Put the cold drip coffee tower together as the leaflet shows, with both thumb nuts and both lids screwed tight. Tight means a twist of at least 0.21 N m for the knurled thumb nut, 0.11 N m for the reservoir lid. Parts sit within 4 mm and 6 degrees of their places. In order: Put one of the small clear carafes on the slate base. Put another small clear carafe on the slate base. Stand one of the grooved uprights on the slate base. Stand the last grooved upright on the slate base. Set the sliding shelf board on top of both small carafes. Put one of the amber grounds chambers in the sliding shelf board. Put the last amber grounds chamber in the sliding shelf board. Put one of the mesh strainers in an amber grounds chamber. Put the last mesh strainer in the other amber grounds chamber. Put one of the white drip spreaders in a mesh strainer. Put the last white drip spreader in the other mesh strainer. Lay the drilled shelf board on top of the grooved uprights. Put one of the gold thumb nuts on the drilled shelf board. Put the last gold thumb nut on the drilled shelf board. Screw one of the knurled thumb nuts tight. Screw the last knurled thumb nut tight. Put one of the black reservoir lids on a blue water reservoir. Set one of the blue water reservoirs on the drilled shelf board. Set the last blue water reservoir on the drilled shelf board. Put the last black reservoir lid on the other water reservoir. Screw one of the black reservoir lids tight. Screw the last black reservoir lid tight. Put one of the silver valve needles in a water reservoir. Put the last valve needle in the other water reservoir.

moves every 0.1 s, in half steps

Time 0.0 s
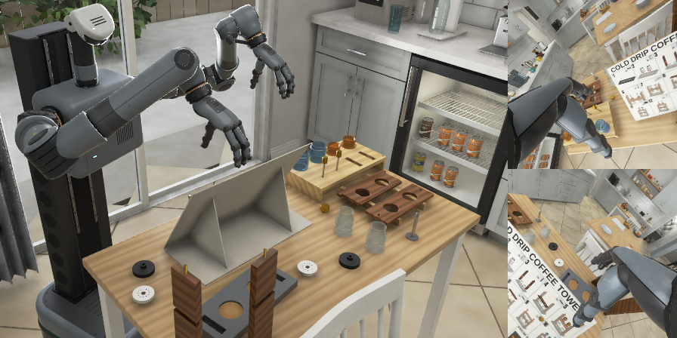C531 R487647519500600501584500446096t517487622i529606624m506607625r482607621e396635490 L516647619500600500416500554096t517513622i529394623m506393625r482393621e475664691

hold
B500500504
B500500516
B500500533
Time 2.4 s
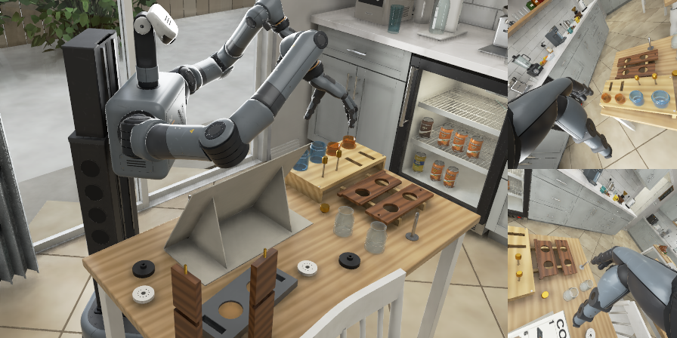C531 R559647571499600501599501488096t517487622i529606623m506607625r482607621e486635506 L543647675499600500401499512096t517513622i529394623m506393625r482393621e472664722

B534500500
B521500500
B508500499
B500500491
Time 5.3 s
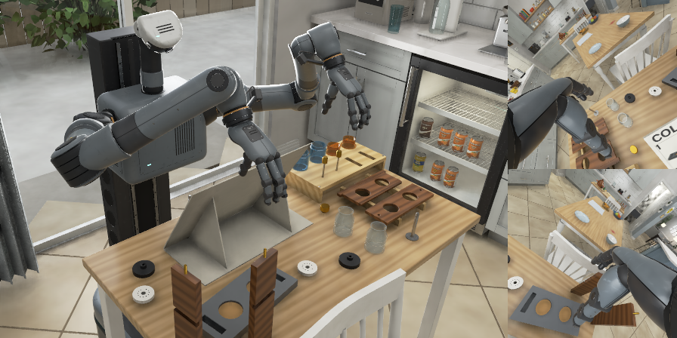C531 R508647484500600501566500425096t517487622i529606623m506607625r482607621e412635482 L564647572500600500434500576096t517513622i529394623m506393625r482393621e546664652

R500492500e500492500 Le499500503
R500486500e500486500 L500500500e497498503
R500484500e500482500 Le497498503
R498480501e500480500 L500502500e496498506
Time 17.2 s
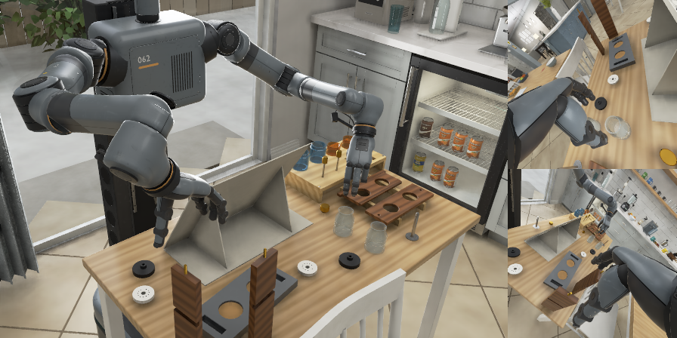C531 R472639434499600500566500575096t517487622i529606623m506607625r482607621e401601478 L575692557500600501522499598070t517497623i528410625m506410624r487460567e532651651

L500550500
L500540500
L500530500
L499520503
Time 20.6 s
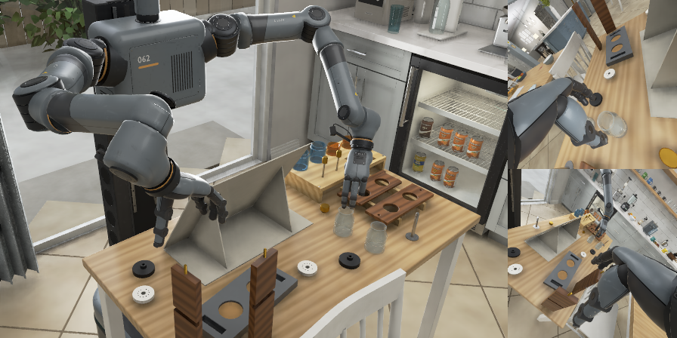C531 R472639434499600500566500575096t517487622i529606623m506607625r482607621e401601478 L575702557501600500521499598071t517497623i528409625m506409624r487460567e549602643

L498526501t500506500m500494500
L498534501
L498544501501500502500
L498548501
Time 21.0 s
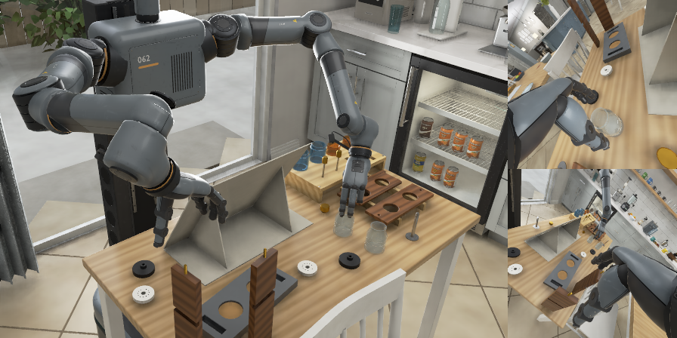C531 R472639434499600500566500575096t517487622i529606623m506607625r482607621e401601478 L574709557500600501521499598082t517503623i528404625m506404624r487460567e550606641

L500548500
L500544500e503524484
L498536501
L500530500
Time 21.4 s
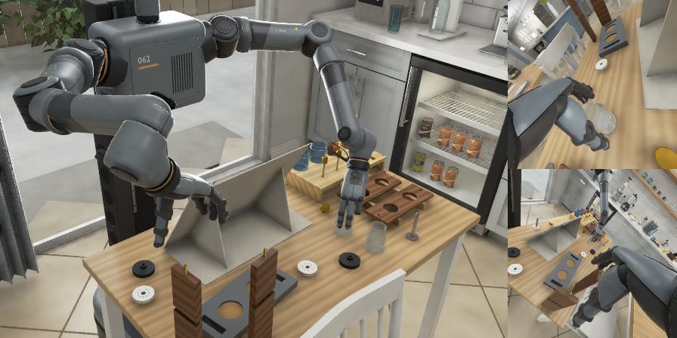C531 R472639434499600500566500575096t517487622i529606623m506607625r482607621e401601478 L574719557499600501521499598083t517503623i528404625m506404624r487460567e550612638

L500522500
L498516501
hold
hold
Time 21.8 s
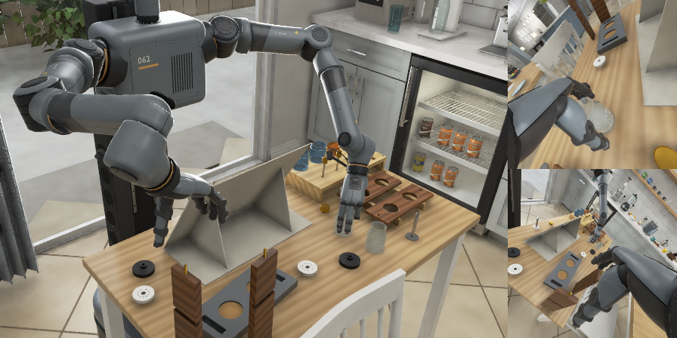C531 R472639434499600500566500575096t517487622i529606623m506607625r482607621e401601478 L574722557500600501521499598083t517503623i528404625m506404624r487460567e550615637

hold
L500500500t500494500i500504500m500505500
hold
Lt500494500i500504500m500505500
Lt500494500i500504500m500505500
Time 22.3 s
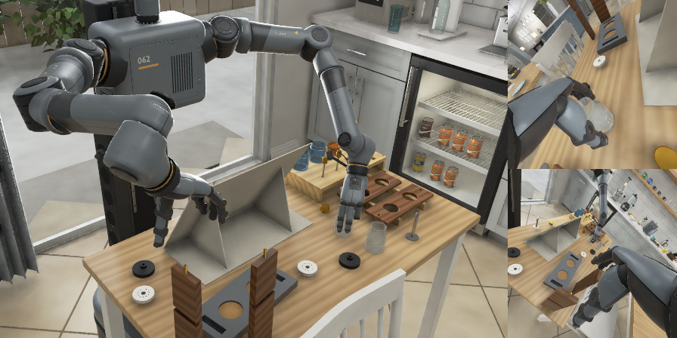C531 R472639434499600500566500575096t517487622i529606623m506607625r482607621e401601478 L574723557500600501521499598072t517497623i528408625m506408624r487460567e550615637

Lt500494500i500504500m500505500
Lt500495500i500504500m500505500
Lt500495500i500504500m500505500
Lt500495500i500504500m500505500
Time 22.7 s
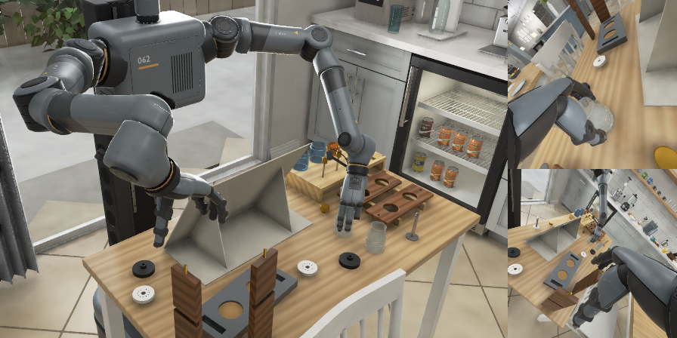C531 R472639434499600500566500575096t517487622i529606623m506607625r482607621e401601478 L574723557500600501521499598061t517491623i527413625m506414624r487460567e550615637

Li500504500m500505500
Lt500496500i500504500m500505500
Lt500496500i500504500m500505500
Lt500501500i500505500m500499500
Li500505500m500499500
Lt500494500i500502500m500503500r500500499
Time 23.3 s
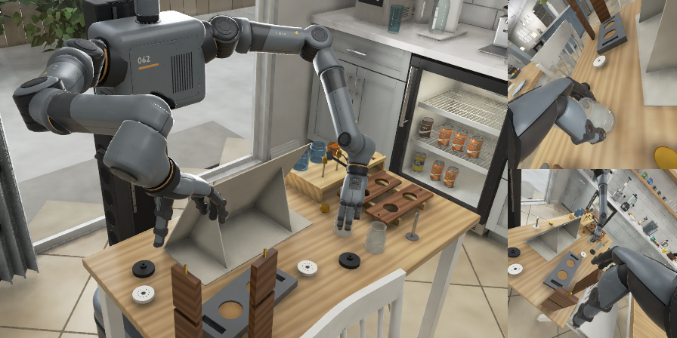C531 R472639434499600500566500575096t517487622i529606623m506607625r482607621e401601478 L574723557500600501521499598054t517489623i527419625m506418625r487460567e550615637

Lt501485499i500504500m500508499r500500497
Lt501479497i500507499m500510498
Lr500500497
L500494500t501481497i499510499m500510498r500500497
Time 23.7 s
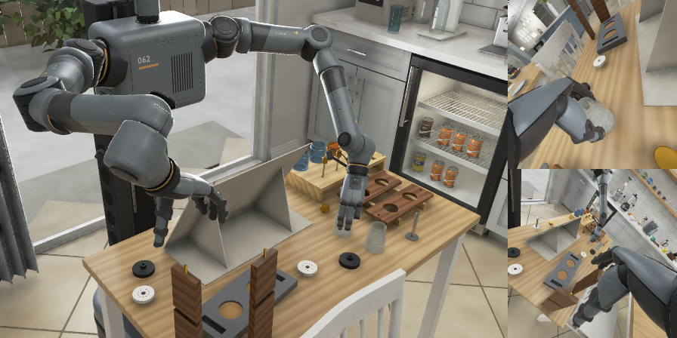C531 R472639434499600500566500575096t517487622i529606623m506607625r482607621e401601478 L574723557500600501521499598050t517486623i527419625m506420625r487460564e550615637

L500486500r500500497
L499474498500502500500r500500497
L499464496500504500500
L499460492500510500500t502481497r500499497
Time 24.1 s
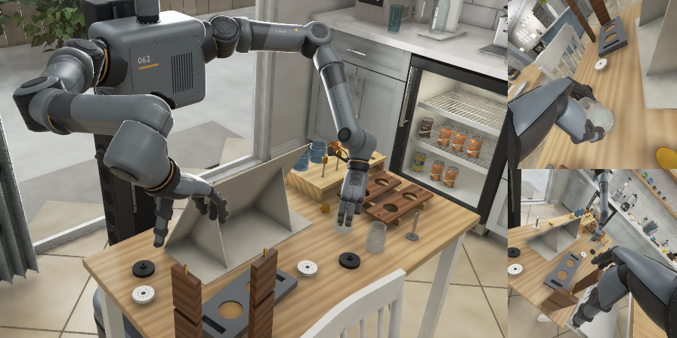C531 R472639434499600500566500575096t517487622i529606623m506607625r482607621e401601478 L574718557500600501523499597049t516486623i527419625m506420625r487460560e550612638

L495466487500518500500
L491472480500524500500e502496489
L486476477500528500500r500499498
L475476464498530501500
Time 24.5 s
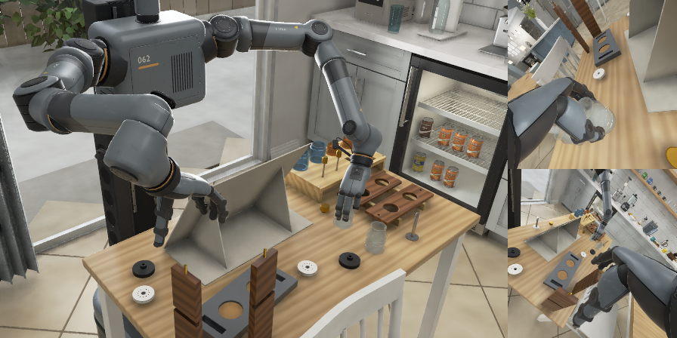C531 R472639434499600500566500575096t517487622i529606623m506607625r482607621e401601478 L572711553500600501539499592049t516486623i527419625m506420625r487459558e551611637

L459480449500526500500
L448484438500518500500e505498460
L439490435500510500500
L436496433500506500500
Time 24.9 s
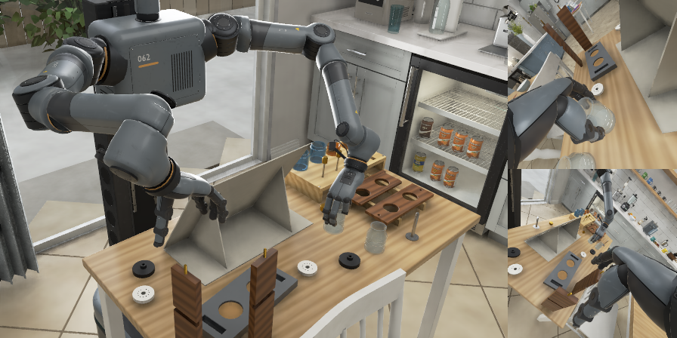C531 R472639434499600500566500575096t517487622i529606623m506607625r482607621e401601478 L562708540500600500552500586049t516486623i527419625m506420625r487458556e552611629

L436498431e502500453
L438498431500502500500
L436500433500504500500
L434498434e496500446
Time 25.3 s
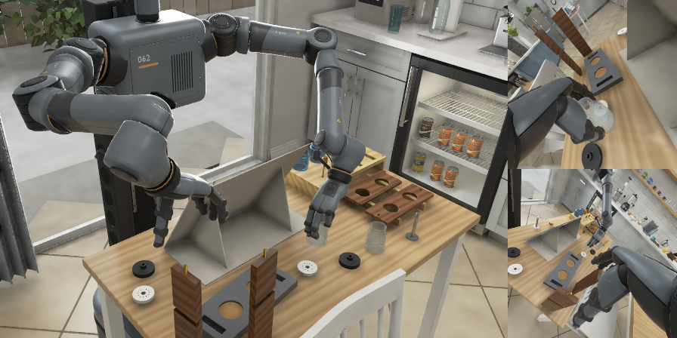C531 R472639434499600500566500575096t517487622i529606623m506607625r482607621e401601478 L548708525500600501554499584049t517486624i527419625m506420625r487458556e552612618

L436498433497502499500
L438496433497502499500e491498438
L436500433500502500500
L434500434500502500500
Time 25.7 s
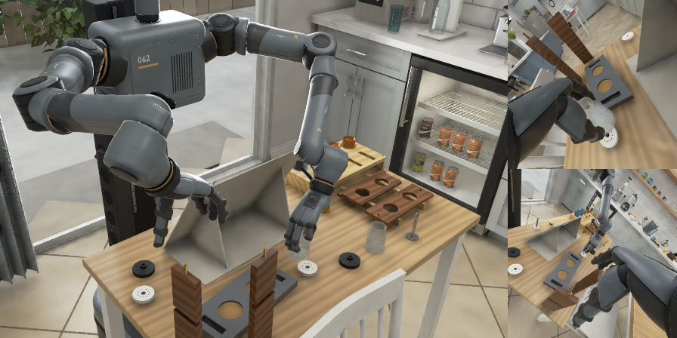C531 R472639434499600500566500575096t517487622i529606623m506607625r482607621e401601478 L535708511500600501555499583049t517486624i527419625m506420625r487458556e550612604

L435500436e479502435
L438500437497502499500
L437500435497502499500
L436502438e467506437
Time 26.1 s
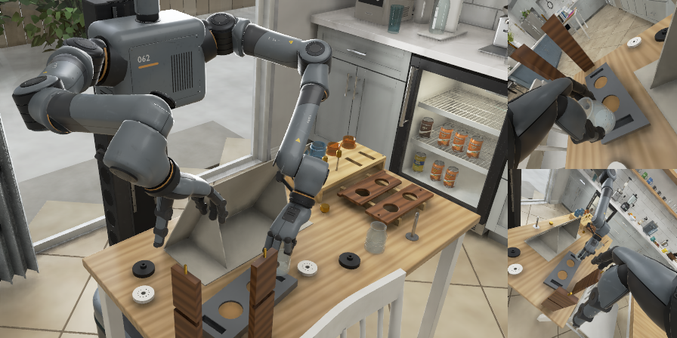C531 R472639434499600500566500575096t517487622i529606623m506607625r482607621e401601478 L521708497500600501556499583049t517486624i527419625m506420625r487458556e545614591

L435500436
L434500438e461504437
L430498440
L433496443
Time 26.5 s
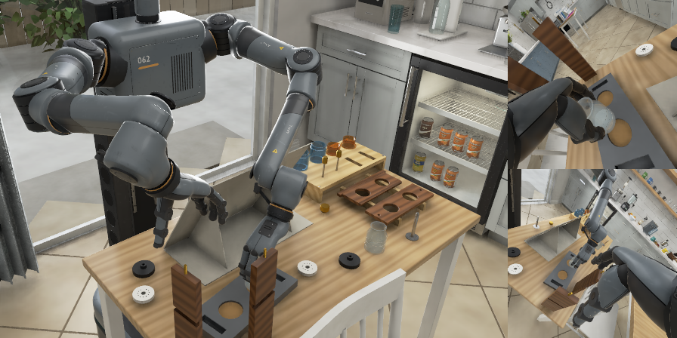C531 R472640434499600500566500575096t517487622i529606623m506607625r482607621e401602478 L506708483500600501556499583049t517486624i527419625m506420625r487458556e536615577

L439496447e455508450
L448504455t503481497r500499500
L460510463
L470520475
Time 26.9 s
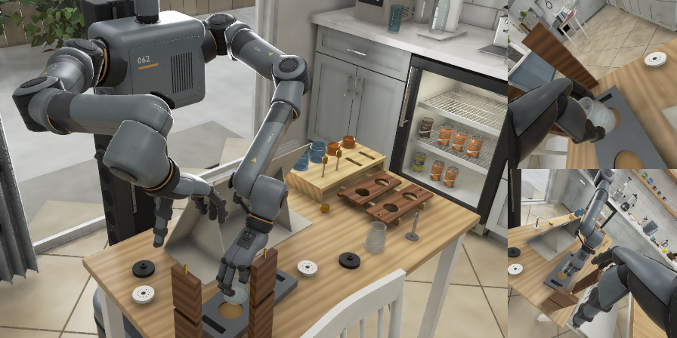C531 R472639434499600500566500575096t517487622i529606623m506607625r482607621e401601478 L495709473500600501556499583049t517486624i527419625m506420625r486457556e527618568

L485526488
L497526497
L500520500
L500512500
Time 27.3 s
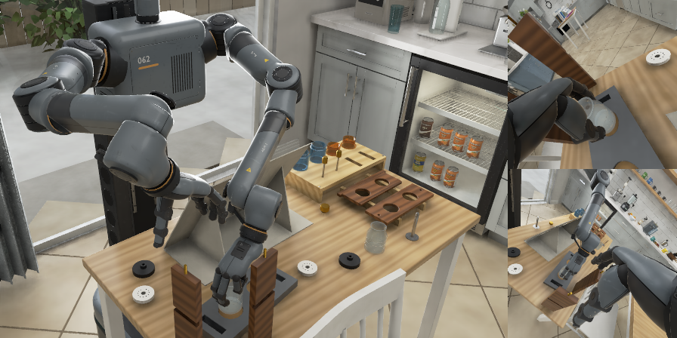C531 R472639434499600500566500575096t517487622i529606623m506607625r482607621e401601478 L493714471500600500556500583049t518486624i527419625m506420625r486457556e523623567

L500504500
hold
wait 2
L501502502
L501506504
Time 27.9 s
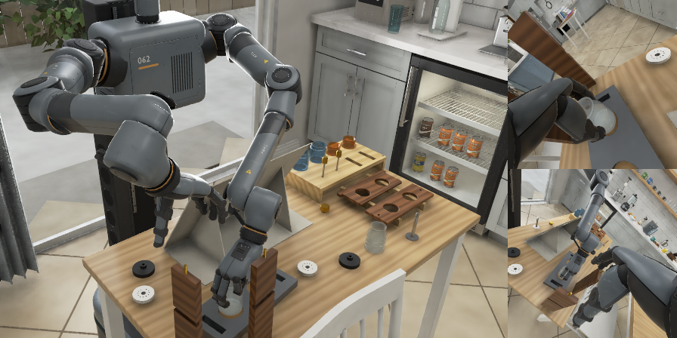C531 R472639434499600500566500575096t517487622i529606623m506607625r482607621e401601478 L493715471500600500556500583049t518486624i527419625m506420625r486457556e523623567

L501508504e495500498
L501508502
L500506500
L500506500
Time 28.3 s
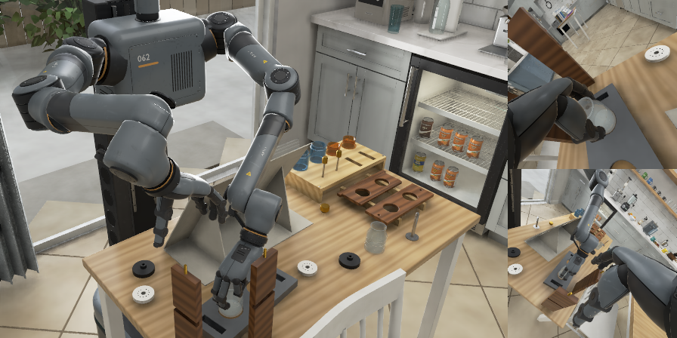C531 R472639434499600500566500575096t517487622i529606623m506607625r482607621e401601478 L493717472500600500556500583049t518486624i527419625m506420625r486457556e522624566

L502504499
L502504499
L500502500
L500502500t501481497
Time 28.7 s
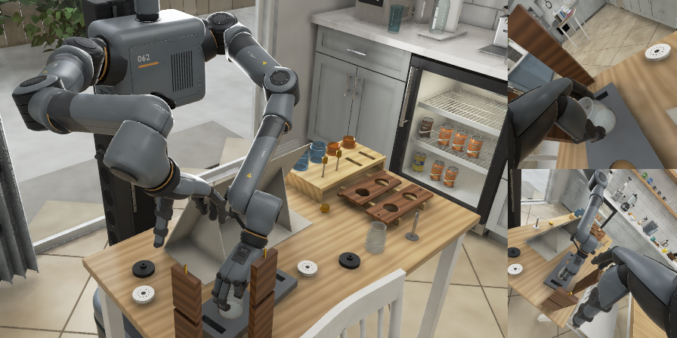C531 R472639434499600500566500575096t517487622i529606623m506607625r482607621e401601478 L493718472500600500556500583049t518486624i527419625m506420625r486457556e522625566

L500504500
L500504500
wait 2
Lt500490499i500505500m500505499
Lt501500500i500501500m500501500
Lt500501500i500499500m500499500
Lt500501500i500498500m500498500
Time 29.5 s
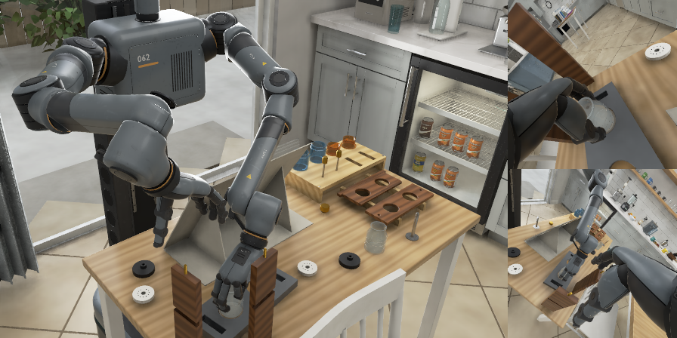C531 R472639434499600500566500575096t517487622i529606623m506607625r482607621e401601478 L493719472500600500556500583053t517488624i527417625m506419625r486457556e521626566

Lt500501500i500498500m500498500
Lt500502500i500497500m500497500
Lt500509500i501492500m500492500r500501504
Lt500514500i501487500m500487500r500501505
Lt500513500m500488500r500501505
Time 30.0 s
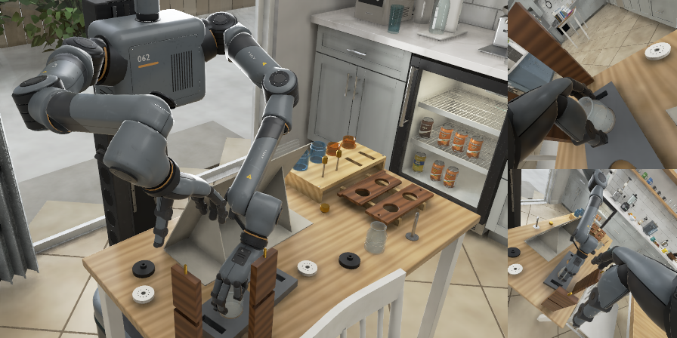C531 R472639434499600500566500575096t517487622i529606623m506607625r482607621e401601478 L493719472500600500556500583075t517498624i528406625m506408625r487458560e521626566

Li500495500r500501505
Lr500501505
Lr500501504
hold
Lt500499500
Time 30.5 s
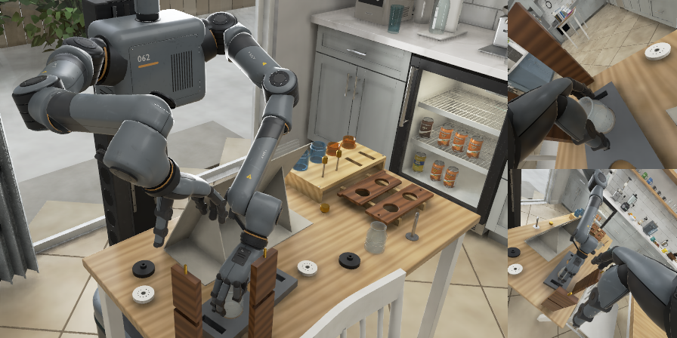C531 R472639434499600500566500575096t517487622i529606623m506607625r482607621e401601478 L493719472500600500556500583084t517504624i528404625m506403625r487459566e521626566

L501496502
L501488502
L500474500
L500462500
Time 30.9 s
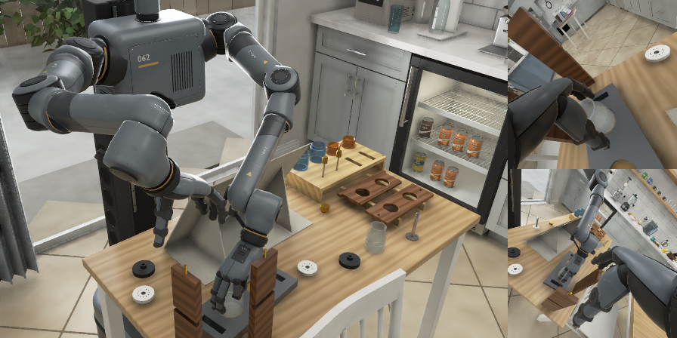C531 R472639434499600500566500575096t517487622i529606623m506607625r482607621e401601478 L493716472500600500556500583083t517503624i528404625m506403625r487460566e523624567

L502448499
L501434502e522450503
L514432510
L537446527
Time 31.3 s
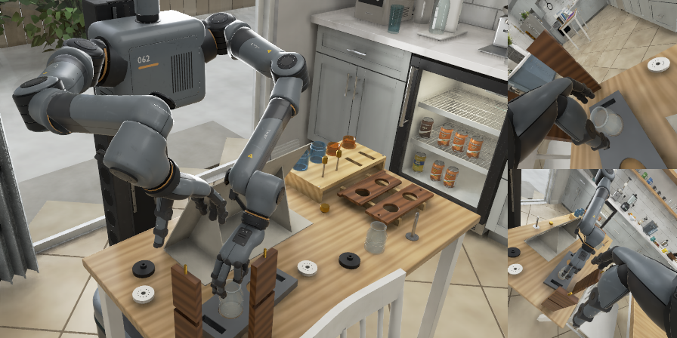C531 R472640434499600500566500575096t517487622i529606623m506607625r482607621e401601478 L494703472501600500556500583083t517503624i528404625m506403625r487460566e528614568

L560466543501496502500e548464545
L570486556
L576496558503496501500
L575500556502496499500
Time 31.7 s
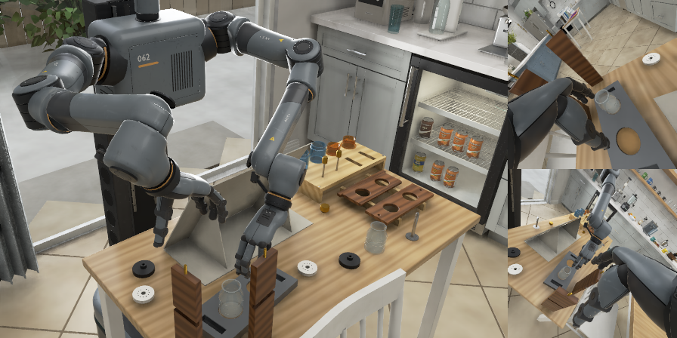C531 R472639434499600500566500575096t517487622i529606623m506607625r482607621e401601478 L509699483500600500554500584083t517503624i528404625m506403625r487460566e538608579

L577498551500496500500e536492555
L579500555503496501500
L579500555503494501500
L578502553500494500500
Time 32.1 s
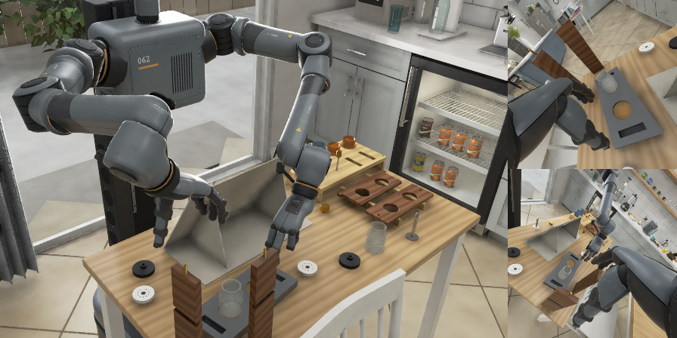C531 R472639434499600500566500575096t517487622i529606623m506607625r482607621e401601478 L525698495500600500551500586083t517503624i528404625m506403625r487460566e546608592

L576504554500492500500e521498554
L576502554502490499500
L577500551502490499500
L579502551500488500500
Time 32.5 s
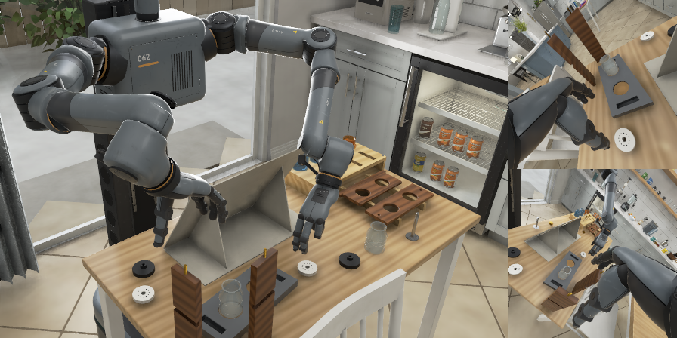C531 R472639434499600500566500575096t517487622i529606623m506607625r482607621e401601478 L542699506500600501545499589083t517503624i528404625m506403625r487460566e550608604

L581502550500488500500e510500547
L579504551500488500500
L577504549500488500500
L577504549502486499500
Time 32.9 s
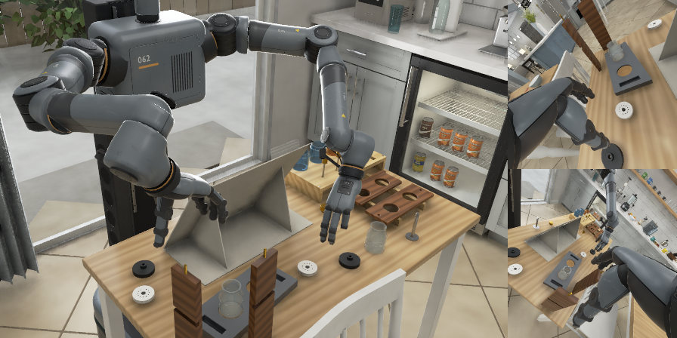C531 R472639434499600500566500575096t517487622i529606623m506607625r482607621e401601478 L559700517500600500537500593083t517503624i528404625m506403625r487460566e552609614

L577504549502486499500e502502531
L580506548500488500500
L582508547500488500500
L582506547500488500500e501512515
